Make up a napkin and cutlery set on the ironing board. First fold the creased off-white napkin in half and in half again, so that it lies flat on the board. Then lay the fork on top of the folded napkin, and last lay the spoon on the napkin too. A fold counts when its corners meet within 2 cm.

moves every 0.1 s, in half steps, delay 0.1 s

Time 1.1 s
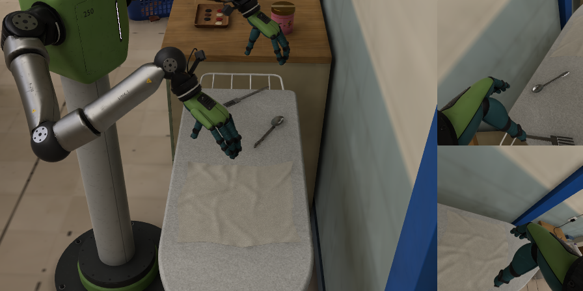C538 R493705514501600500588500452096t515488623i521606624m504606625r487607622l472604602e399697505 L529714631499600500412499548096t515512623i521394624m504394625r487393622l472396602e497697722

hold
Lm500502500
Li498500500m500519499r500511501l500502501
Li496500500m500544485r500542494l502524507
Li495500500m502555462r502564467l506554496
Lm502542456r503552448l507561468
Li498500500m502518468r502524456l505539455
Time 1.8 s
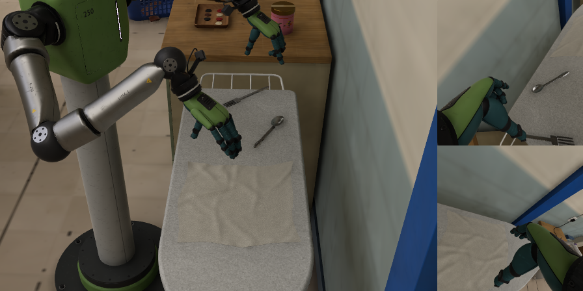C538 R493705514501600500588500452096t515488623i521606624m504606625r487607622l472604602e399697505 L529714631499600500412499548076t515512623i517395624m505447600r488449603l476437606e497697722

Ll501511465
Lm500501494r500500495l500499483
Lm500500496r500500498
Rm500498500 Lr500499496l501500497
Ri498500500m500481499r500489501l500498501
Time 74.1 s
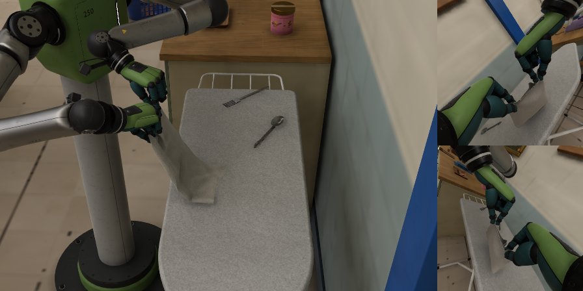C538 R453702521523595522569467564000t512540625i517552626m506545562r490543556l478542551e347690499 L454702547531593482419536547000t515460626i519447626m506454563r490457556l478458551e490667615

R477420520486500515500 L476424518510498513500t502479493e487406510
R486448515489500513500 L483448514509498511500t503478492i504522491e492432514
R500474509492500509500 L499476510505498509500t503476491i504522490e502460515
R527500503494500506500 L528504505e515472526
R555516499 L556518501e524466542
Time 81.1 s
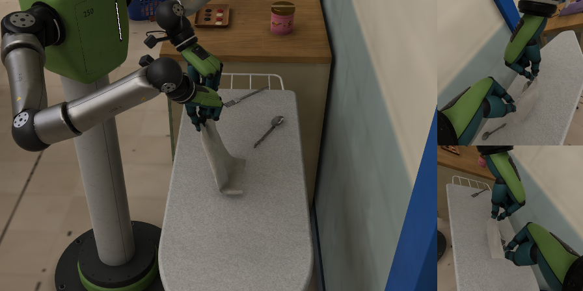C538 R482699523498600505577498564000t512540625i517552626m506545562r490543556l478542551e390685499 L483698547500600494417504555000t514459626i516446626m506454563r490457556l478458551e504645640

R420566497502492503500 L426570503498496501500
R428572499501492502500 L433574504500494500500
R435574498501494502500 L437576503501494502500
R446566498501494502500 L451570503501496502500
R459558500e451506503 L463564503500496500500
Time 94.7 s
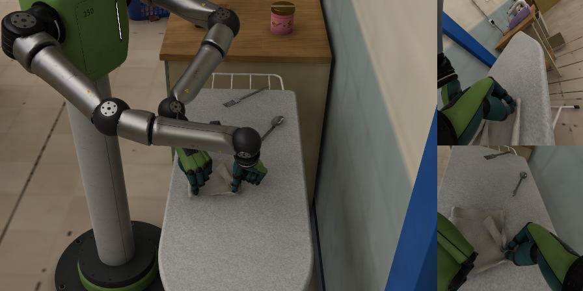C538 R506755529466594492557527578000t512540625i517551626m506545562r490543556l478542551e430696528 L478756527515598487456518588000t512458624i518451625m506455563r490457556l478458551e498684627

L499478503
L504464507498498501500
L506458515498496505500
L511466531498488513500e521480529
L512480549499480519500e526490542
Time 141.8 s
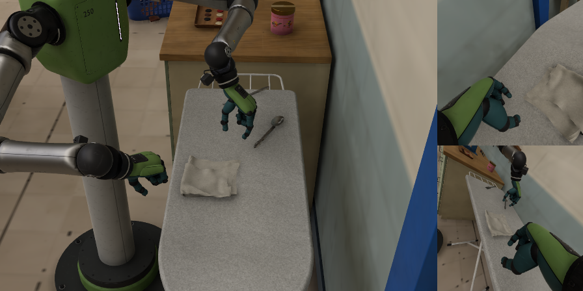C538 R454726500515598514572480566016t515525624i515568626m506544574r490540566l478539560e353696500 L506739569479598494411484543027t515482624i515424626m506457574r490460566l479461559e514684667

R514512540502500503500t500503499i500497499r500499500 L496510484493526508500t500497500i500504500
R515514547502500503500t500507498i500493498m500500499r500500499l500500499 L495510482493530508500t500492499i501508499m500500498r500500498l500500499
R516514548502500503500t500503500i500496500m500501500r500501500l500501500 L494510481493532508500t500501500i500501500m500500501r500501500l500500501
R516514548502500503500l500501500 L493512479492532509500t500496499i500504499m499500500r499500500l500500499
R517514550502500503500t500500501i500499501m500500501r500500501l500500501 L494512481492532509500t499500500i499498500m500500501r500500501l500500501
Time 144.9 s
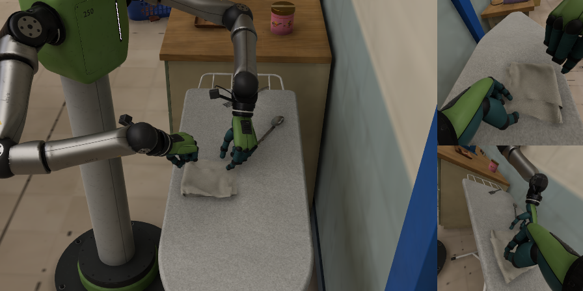C538 R470741538507598518574483565000t515539624i517551625m507544569r490542561l479540555e368708503 L499755557458591502462481591017t515476624i515431625m507457574r490460566l479461560e510697663

Rt501504499 L503504517
Ri501497499 L505504518
L504502516
L501502511
Ri500499499 L502504508
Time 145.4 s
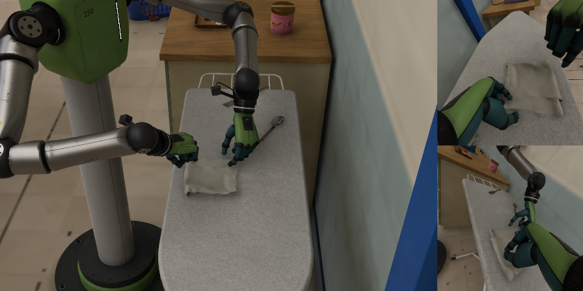C538 R470741538507598518574483565000t515539624i518550625m507544569r490542561l479540555e368708503 L500755560458591502462481591017t515476624i515431625m507457574r490460566l479461560e511697667

Rt500504499
Ri499500500m500500501r500499501l500499501 L502502503
Rt500504499i500501500m500500502
Li499500501
Rt500505498i500499499
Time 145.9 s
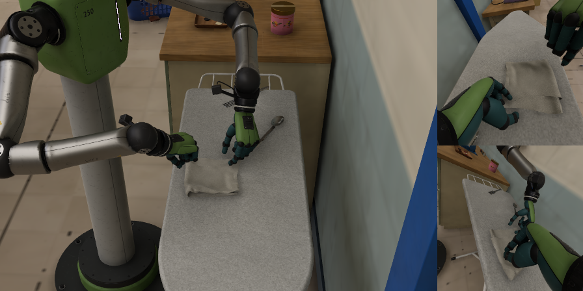C538 R470741538507598518574483565000t515538624i517550625m507544570r491541562l479539556e368708503 L500755561458591502462480591017t515476624i515430625m507457574r490460566l479461560e511697668

Rt500503499i500501500
Rr499500501
Rt500504499i500501500
Li500499499
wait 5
Rt500503498
Li499500500
Rt500504498
Ri500501500m500500499r500501499
R502502503l500501499 Li500500501
R508504514m500500498r500501498
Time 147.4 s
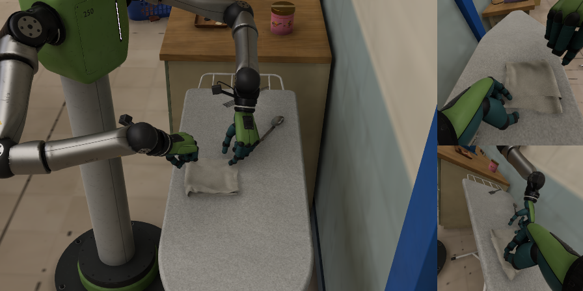C538 R470741538507598518574483565000t514537624i518549625m507544570r490541563l478539556e368708503 L500755561458591502462480591017t515476624i515430625m507457574r490460566l479461560e511697668

R517508530
R530514549
R537520562 Li499500500
R538524563
R536526555
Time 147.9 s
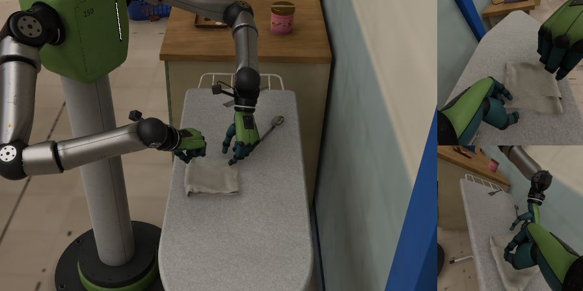C538 R476744548507598518574483565000t514537624i518549625m507544568r490541561l478540555e375712506 L500755561458591502462480591017t515476624i515431626m507457574r490460566l479461560e511696668

R531530542
R522530531
R514524517
R508514509
hold
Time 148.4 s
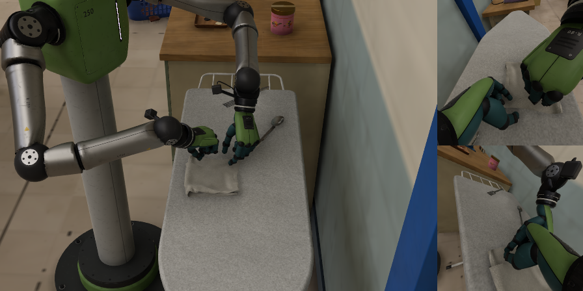C538 R483751558507598518574483565000t514537624i518549625m507544568r490541561l478540555e383717510 L500755561458591502462480591017t515476624i515431626m507457574r490460566l479461560e511696668

R500502500 Li500500499
hold
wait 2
R500502500
R500510500
R500518500 Li499500501
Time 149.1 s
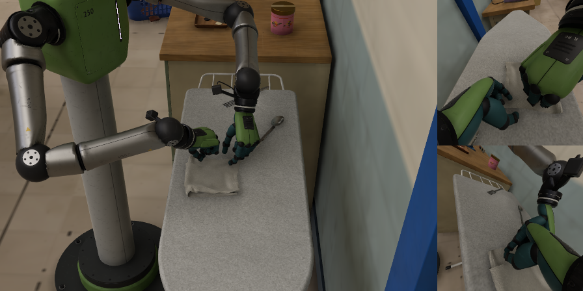C538 R483752559507598518574483565000t514537624i518549625m507544568r490541561l478540555e383718511 L500755561458591502462480590017t515476624i515431625m507457574r490460566l479461560e511697668

R500520500
R500518500
R500514500t501507498i501497498
R501512502t501514496i502490495m500500499r500500499l501500499
R501508502t502518494i503485493m500500497r500501497l501500498
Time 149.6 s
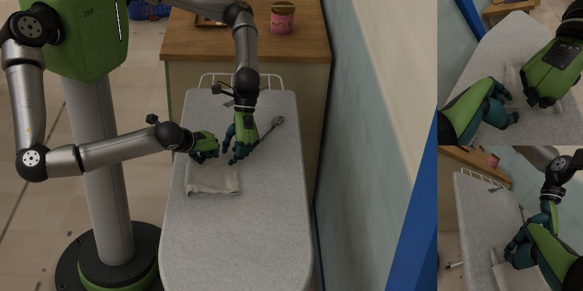C538 R483755558507598518574483565000t515538623i518549625m507544568r490541561l478540555e383719512 L500755561458591502462480591017t515476624i515431626m507457574r490460566l479461560e511697668

Rl501501498 Li500499500
R501506502t502518494m500500497r500501497l500501498
Ri503484493m500501498l500501498
Rt503517494m500501498r500501498
R500506500t503517494m500501498l500500499
Rt503517494i503482492l500500499
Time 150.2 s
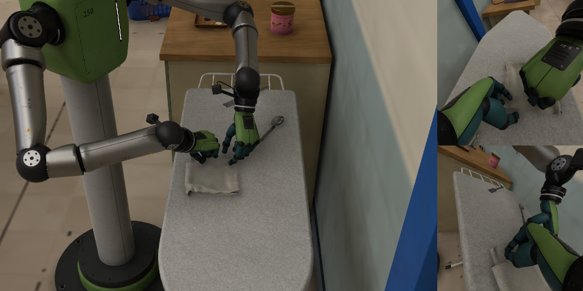C538 R483755559507598518574483565000t514541623i517550625m507545564r490543557l478542552e383719512 L500755561458591502462480590017t515476624i515431626m507457574r490460566l479461560e511697668

R500504500t503517494 L504502502
Rt503517494r500500499 L506502503
L510502506
L512502505
L514502504
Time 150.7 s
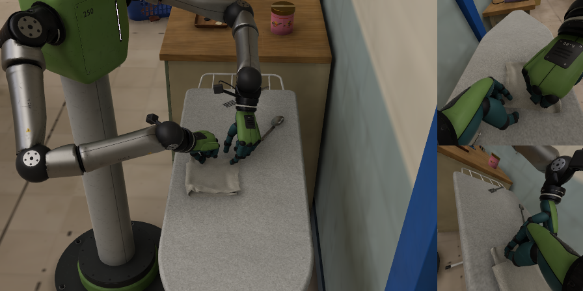C538 R483755558507598518574483565000t514542624i518550625m507545563r490543556l478542551e383719512 L502755562458591502462480590017t515476624i515431626m507457574r490460566l479461560e511696668

L512502505i500499500
L509502504
L508502502
Li499499500
hold
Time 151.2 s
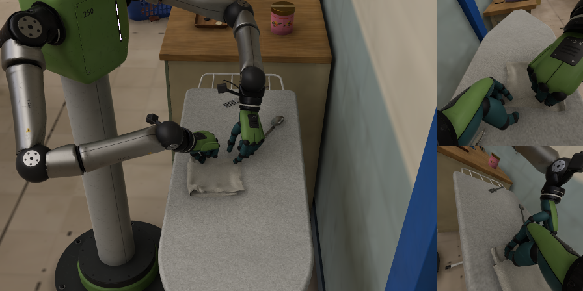C538 R483755558507598518574483565000t514542624i518550625m507545563r490543556l478542551e383719512 L504755563457590502462480591017t515476624i516432625m507457574r490460566l479461560e511696669

Li499498500
Li499498500
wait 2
L500500500
L500498500i498497500
L500496500
L502492499
L502490499i500499501
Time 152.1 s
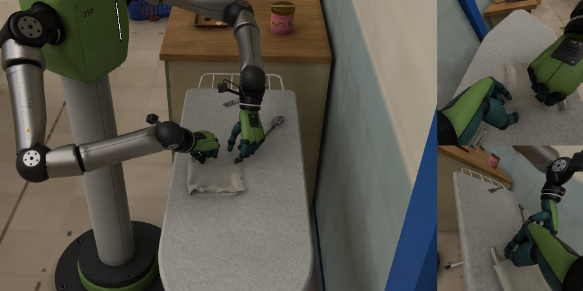C538 R483755558507598518574483565000t514542624i518550625m507545563r490543556l478542551e383719512 L504755563458591502462480590018t515476624i514429625m507457574r490460566l479461560e511696669

L500488500i500501500
L500482500i501502500
L500474500
L500462500
L500450500
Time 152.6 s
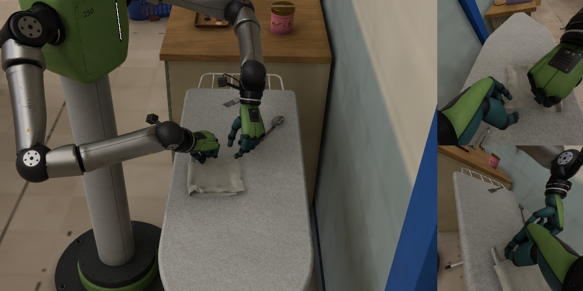C538 R483755558507598518574483565000t514542624i518550625m507545563r490543556l478542551e383719512 L504750563458591502462480590018t515476624i515430625m507457574r490460566l479461560e512694669

L500440500
L499440498
L500460500
L500486500
hold
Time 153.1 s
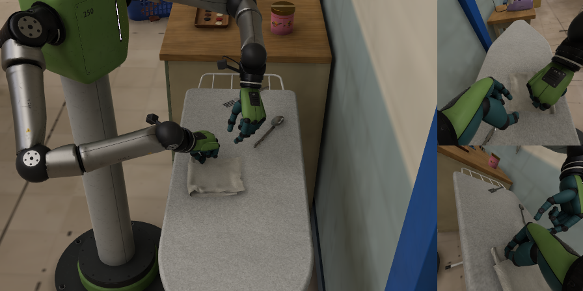C538 R483755558507598518574483565000t514542624i518550625m507545563r490543556l478542551e383719512 L504737563458591502462480590018t515476624i515430625m507457574r490460566l479461560e513689670

hold
R500496500
R500492500
R506482494
R514472485
R530464464
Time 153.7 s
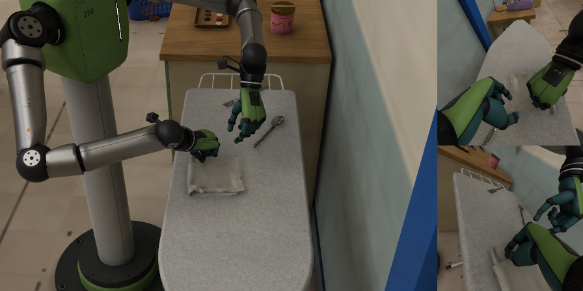C538 R484753558507598518574483565000t513542624i518550625m507545563r490543556l478542551e384718511 L504737563458591502462480590018t515476624i515430625m507457574r490460566l479461560e513689670

R543466446
R555476432t503514495i502486494m500501499r500501499l500501499
R561490429t502504499i500496499m500501498r500501498
R562500428t502502499i500497499m500500501r500500501l501500501
R558504432m500499503r500499503l501499503
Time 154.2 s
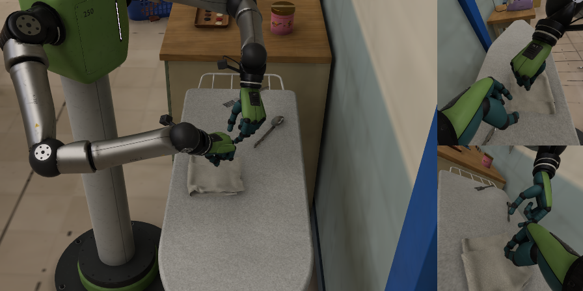C538 R496747543507598518574483565000t514542624i519550626m507546562r490544555l478542550e394714511 L504737563458591502462480590018t515476624i515430625m507457574r490460566l479461560e513689670

R547512446i500497499m500498505r500498504l501498504
R537518460t501504498m500499504r500499503
R526520474r500499502
R518516483m500500502
R508508491t501504499l500500501
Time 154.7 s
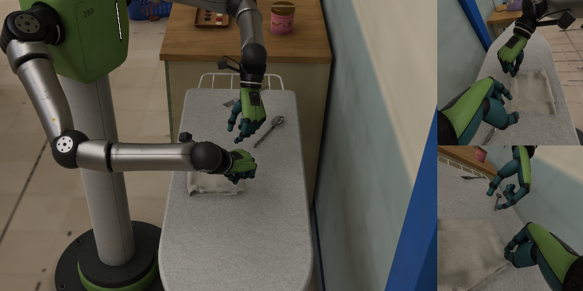C538 R507750530506598519574483565000t514540624i518550625m507544567r490542559l478540554e406711516 L504737563458591502462480590018t515476624i515430625m507457574r490460566l479461560e513689670

Rr500500501
hold
Ri500499499
R500502500t501504498
R504510500t501503498
R509520500t501503499i500501500m500500501r500500501
